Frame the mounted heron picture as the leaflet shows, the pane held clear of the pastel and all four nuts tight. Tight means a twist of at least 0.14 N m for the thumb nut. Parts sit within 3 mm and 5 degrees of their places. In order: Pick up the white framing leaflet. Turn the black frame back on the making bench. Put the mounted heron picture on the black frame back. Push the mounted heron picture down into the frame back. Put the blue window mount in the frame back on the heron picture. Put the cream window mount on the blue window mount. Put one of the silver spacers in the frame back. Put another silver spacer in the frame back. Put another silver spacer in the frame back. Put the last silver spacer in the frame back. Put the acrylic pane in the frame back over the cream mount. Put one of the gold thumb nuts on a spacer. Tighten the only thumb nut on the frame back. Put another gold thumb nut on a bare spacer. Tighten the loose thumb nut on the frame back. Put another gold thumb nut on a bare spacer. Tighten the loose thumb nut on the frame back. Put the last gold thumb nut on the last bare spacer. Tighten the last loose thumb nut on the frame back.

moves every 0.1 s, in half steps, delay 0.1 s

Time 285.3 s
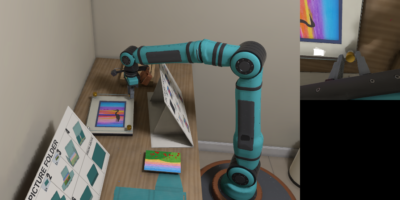C537 R488737569501600500460501592029

R504498500500352500500
R503496500502352501500
R502496499501352502500
R502496499501352502500
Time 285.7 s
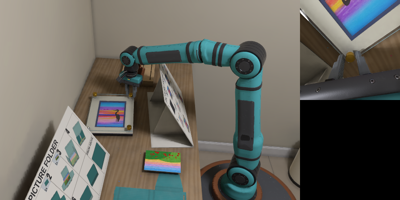C537 R488737569501600500405501532029

R502498500500352500500
R502498500500352500500
R502498500500352500500
R504496502500352500500
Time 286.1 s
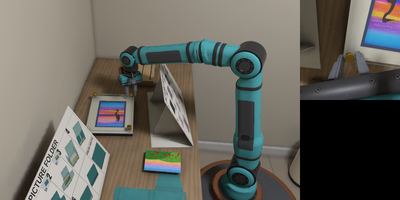C537 R488737569501600501413501451029

R504496501500352500500
R503496500499352501500
R503498501498352501500
R502498499498352501500
